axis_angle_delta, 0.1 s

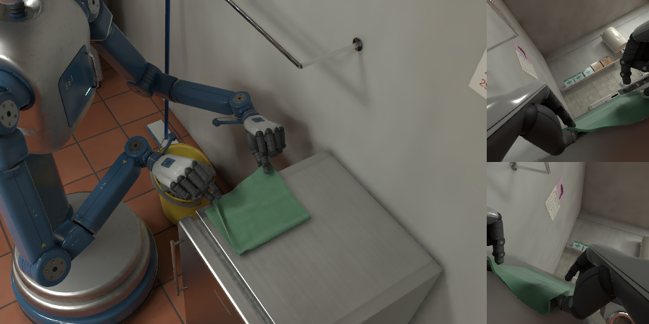R 593 -80 889, 80 -23 -56, 45 -39 80, 19, tips 21 39 176, 22 97 178, 9 61 105, -14 57 93, -30 55 84. L 738 71 883, 44 -71 -55, -38 40 -83, 0, tips 21 -45 176, 25 -65 176, 9 -64 89, -14 -61 80, -32 -59 73. Camera 846 -1044 2176, -11 65 -75, 98 22 4

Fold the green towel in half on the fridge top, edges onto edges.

right position: 0.3 0.1 -0.4; rotation: -1.00 0.03 -0.03 0.2; gripper: 3.3; thumb: 0.0 -1.4 0.1; index: -0.1 0.0 0.0; middle: 0.0 0.0 0.0; ring: 0.0 0.0 0.0; little: 0.0 0.0 0.0
left position: 0.0 0.0 0.0; thumb: 0.2 -2.4 -0.8; index: 0.3 2.2 -1.1; middle: 0.0 0.0 0.0; ring: 0.0 0.0 0.0; little: 0.1 0.0 0.0
